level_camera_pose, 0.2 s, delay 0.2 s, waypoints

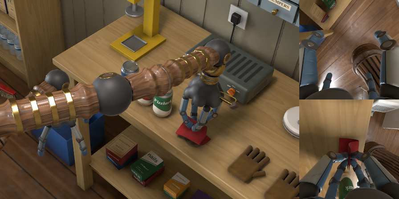R 202 1259 1104, -15 97 -18, -98 -17 -9, 10, tips 0 -14 179, 15 2 180, 1 15 179, -14 0 178. L -264 1454 1199, 0 100 0, 74 0 -68, 195, tips 0 110 179, 110 0 179, 0 -110 179, -110 0 179. Camera 2199, 3 72 69, 100 -4 0
R550815526485597482402483491010t500500500i500500500m500500500r500500500 L434863550500600500574500432195t500500500i500500500m500500500r500500500

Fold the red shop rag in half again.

R553819528488598485401487490007t500501500i496499498m499498499r500501500 L434863549
